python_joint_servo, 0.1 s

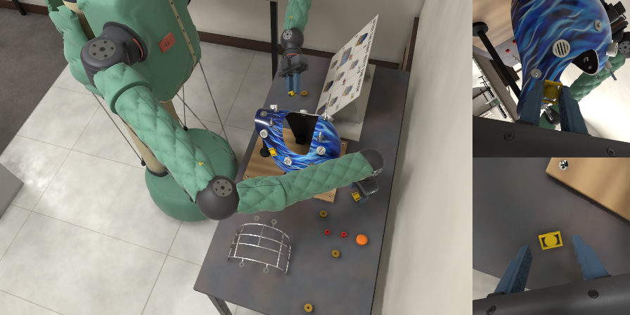R joints 80 29 -101 78 84 -72 5, 887 -123 758, 0 0 -100, -73 69 0, 54. L joints 97 60 -128 136 -44 -13 69, 561 83 939, 37 -87 -33, 72 5 69, 21. Torso joints 671. Base. Camera 881 -821 2044, -30 44 -85, 90 43 -10
right.servo_j([1.391, 0.506, -1.762, 1.369, 1.462, -1.262, 0.080])
right.gripper.move(0.054)
left.servo_j([1.686, 1.055, -2.241, 2.382, -0.772, -0.230, 1.205])
left.gripper.move(0.021)
torso.move(0.671)
base.move(0.000, 0.000, 0.000)

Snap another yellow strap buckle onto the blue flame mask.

right.servo_j([1.387, 0.504, -1.763, 1.364, 1.461, -1.258, 0.078])
left.servo_j([1.599, 1.031, -2.214, 2.384, -0.821, -0.288, 1.247])
left.gripper.move(0.000)
torso.move(0.675)
